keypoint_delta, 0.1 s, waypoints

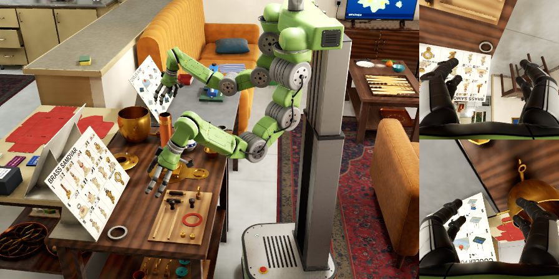R -250 909 2090, -27 94 18, -54 0 -84, 95, tips 18 -55 147, 18 55 146, -18 55 146, -18 -55 146. L -212 862 1244, -52 85 -4, 7 0 -100, 109, tips 18 63 147, 18 -63 147, -18 -63 147, -18 62 147. Base. Camera 1111, -1 49 87, 100 2 0

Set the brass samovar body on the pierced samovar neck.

R499501500498500496502500504t500500500i500499500m500499500r500501500 L499501501499498493501501503t500499500i500500500m500500500r500500500 B487420592
